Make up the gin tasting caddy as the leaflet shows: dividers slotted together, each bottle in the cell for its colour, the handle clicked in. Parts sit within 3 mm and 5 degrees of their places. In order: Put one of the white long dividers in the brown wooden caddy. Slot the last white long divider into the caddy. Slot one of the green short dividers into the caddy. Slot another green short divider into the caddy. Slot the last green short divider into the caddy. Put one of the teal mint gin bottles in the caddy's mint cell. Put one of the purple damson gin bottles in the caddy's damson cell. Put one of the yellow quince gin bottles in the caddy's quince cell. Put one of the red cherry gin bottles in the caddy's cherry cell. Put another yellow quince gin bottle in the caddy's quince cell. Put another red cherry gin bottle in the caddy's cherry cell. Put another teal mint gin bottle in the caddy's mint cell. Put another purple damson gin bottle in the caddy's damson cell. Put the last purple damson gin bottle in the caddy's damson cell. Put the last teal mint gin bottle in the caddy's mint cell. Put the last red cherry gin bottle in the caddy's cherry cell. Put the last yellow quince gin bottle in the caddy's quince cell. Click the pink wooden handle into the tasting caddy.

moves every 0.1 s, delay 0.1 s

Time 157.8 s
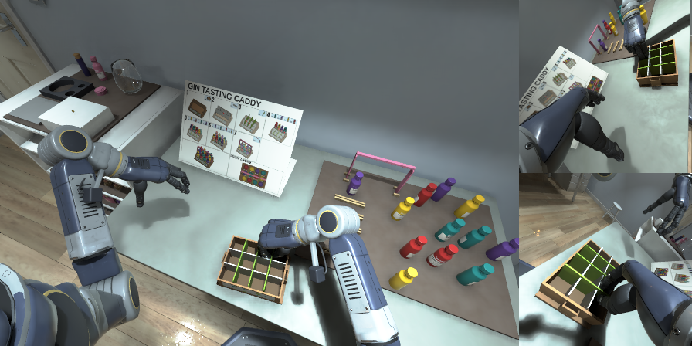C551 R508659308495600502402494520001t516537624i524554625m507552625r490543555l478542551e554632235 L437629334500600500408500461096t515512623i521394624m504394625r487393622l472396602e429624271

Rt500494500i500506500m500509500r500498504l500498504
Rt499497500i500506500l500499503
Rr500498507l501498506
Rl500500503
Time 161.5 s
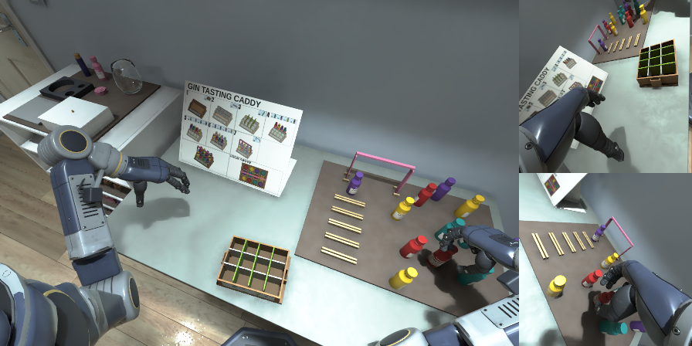C551 R615638297498600501487499599035t515522624i523571625m506572625r490540566l479539559e564629247 L437629334500600500408500461096t515512623i521394624m504394625r487393622l472396602e429624271

R549497494500516499500t500498500i500502500m500501500
R543502495499514499500
R533508496499512499500
R519515497500507499500
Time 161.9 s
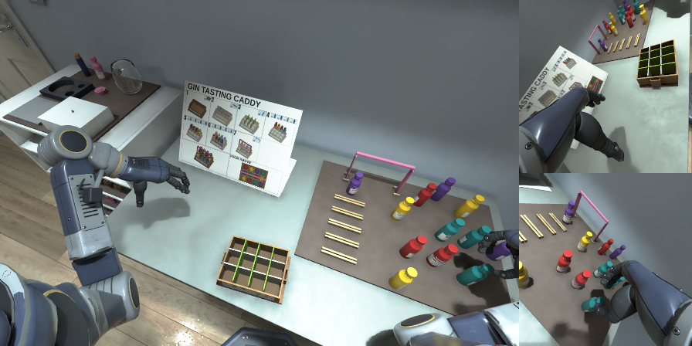C551 R635638295499600500510500600038t515520624i523573625m506573625r490540566l479539559e573626253 L437629334500600500408500461096t515512623i521394624m504394625r487393622l472396602e428624271

R507519498
R500519499
R499516499
R499513499
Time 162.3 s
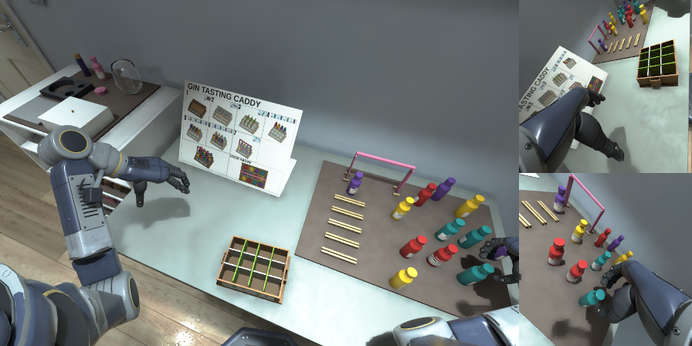C551 R638646295499600500514500599038t515520624i523573625m506573625r490540566l479539559e572626252 L437629334500600500408500461096t515512623i521394624m504394625r487393622l472396602e429624271

R499509499
hold
R499501499
hold
